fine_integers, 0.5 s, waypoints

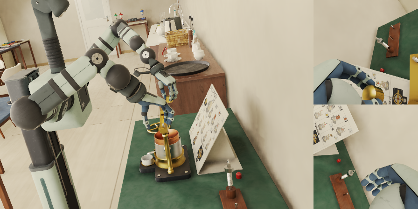R 451 -370 381, 0 0 -100, 91 42 0, 49, tips 12 8 104, 17 70 106, 4 70 105, -11 70 102. L 490 -11 332, 0 1 -100, -74 67 0, 20, tips 13 -22 104, 20 -53 105, 5 -56 105, -9 -36 47. Base. Camera 517 -1233 759, -6 94 -34, 99 1 -15
45148,-37047,38098,16950,26445,12,4888,1229,835,10431,1737,6976,10560,360,6988,10545,-1082,7032,10173,49016,-1114,33214,-12780,28609,141,2001,1272,-2204,10446,1986,-5316,10521,521,-5614,10537,-864,-3610,4718,0,0,0

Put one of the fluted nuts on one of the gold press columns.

45160,-37049,38069,16951,26448,10,4864,1235,841,10433,1738,7042,10562,359,7002,10543,-1085,7088,10175,45452,-9621,29692,-11907,28935,121,520,1412,-4267,9813,1829,-4347,10215,490,-4507,10100,-861,-3559,4729,2,0,-1
